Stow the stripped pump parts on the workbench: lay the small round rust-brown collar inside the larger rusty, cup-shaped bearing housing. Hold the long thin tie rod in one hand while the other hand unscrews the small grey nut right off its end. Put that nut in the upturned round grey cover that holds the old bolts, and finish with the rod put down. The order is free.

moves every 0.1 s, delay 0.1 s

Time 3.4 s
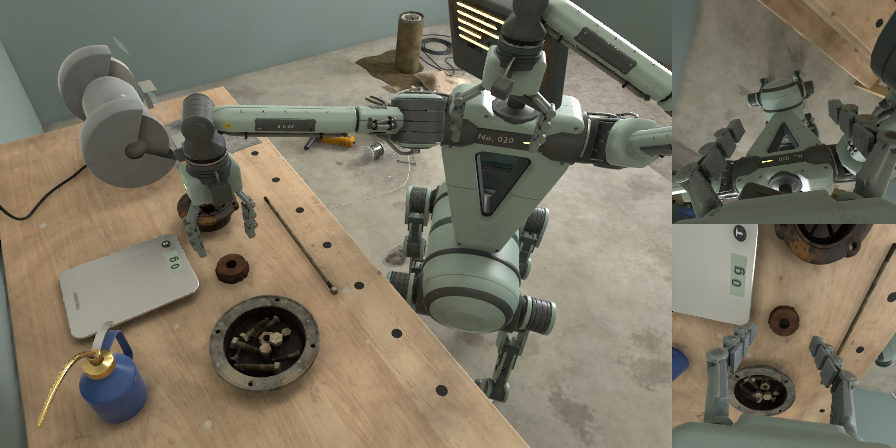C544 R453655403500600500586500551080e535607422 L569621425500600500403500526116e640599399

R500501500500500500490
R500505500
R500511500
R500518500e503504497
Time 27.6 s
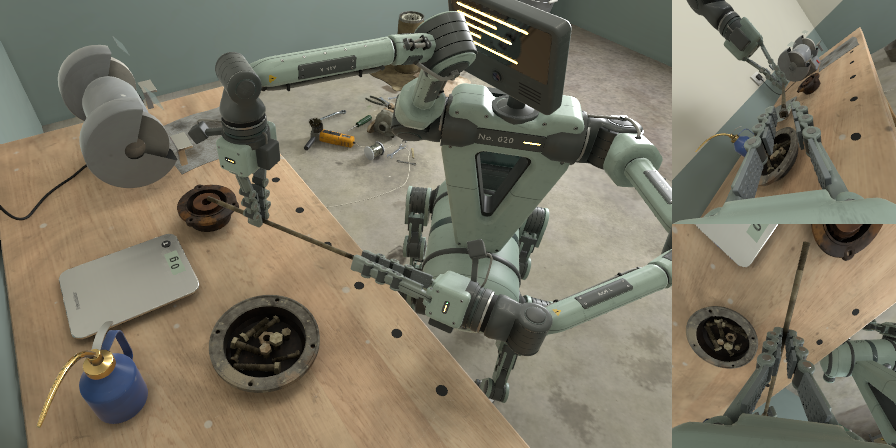C544 R469639401500600500549500587007e545584440 L514642376413501550541558570023e644640382

L500500501455500526500
L500500501455500526500
L500500500455500526500
L500500500455500526500
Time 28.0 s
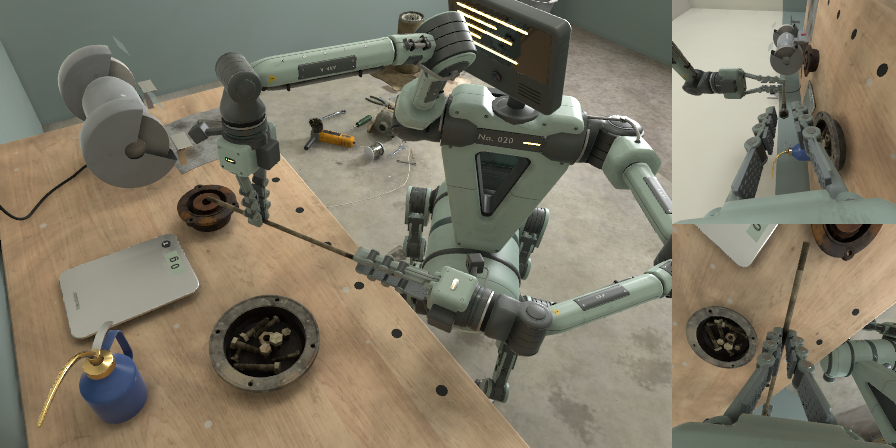C544 R469639401500600500550500587007e545584440 L514642376413501549508599512023e645647381

L500500500455501525500
L500500500455501525500e497514501
L500500500456500526500
L500500500456500526500
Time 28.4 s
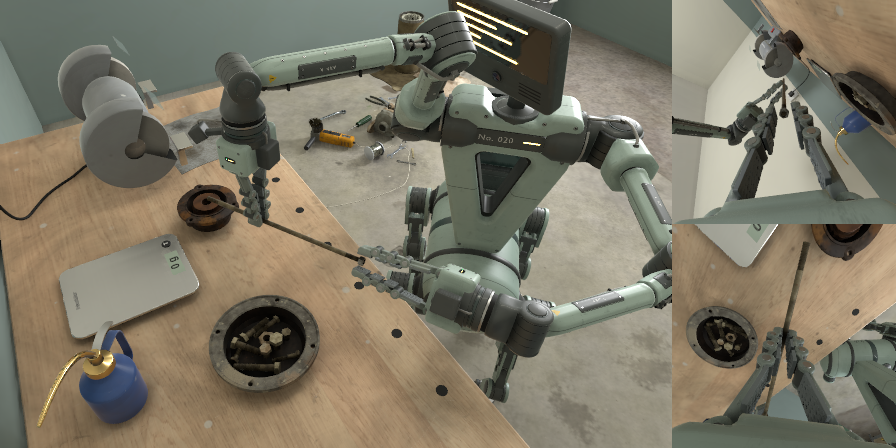C544 R469639401500600500550500587007e545584440 L514642376413501549470579446023e643654382

L500500500455501526500
L500500500455501526500e495513502
L500500501455500526500
L500500500455500526500
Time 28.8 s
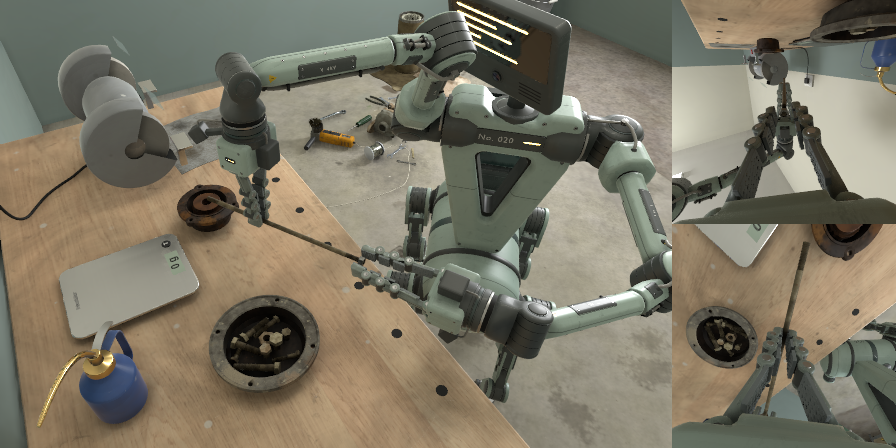C544 R469639401500600500549500587007e545584440 L514642376413501550451510414023e641662382

L500500500455501525500
L500500500455501525500
L500499500455500526500
L500500500455500526500e494511503
